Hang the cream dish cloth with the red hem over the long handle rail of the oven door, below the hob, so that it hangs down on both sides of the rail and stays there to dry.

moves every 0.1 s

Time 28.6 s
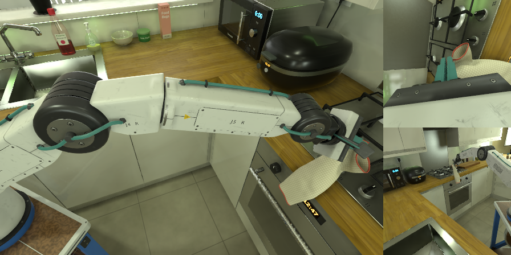C545 R608606334588548508466572440003

R522520509493495483500
R517523507493496486500
R499527500497498495500
R480529493503501504500
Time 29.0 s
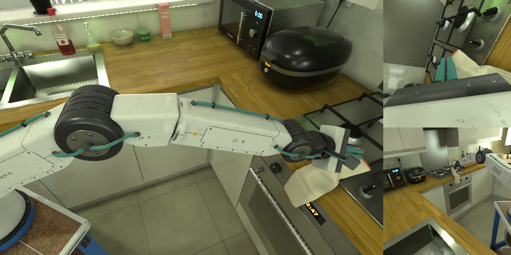C545 R611617335593536509478572434003

R471527489506503509500
R469528488506504511500
R469527487506504511500
R469527488506504511500
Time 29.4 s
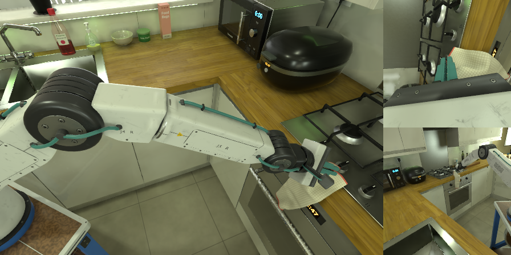C545 R598630330587549507463574443003

R470528488505505511500
R472529489505504510500
R477533491504504508500
R483536493502503506500
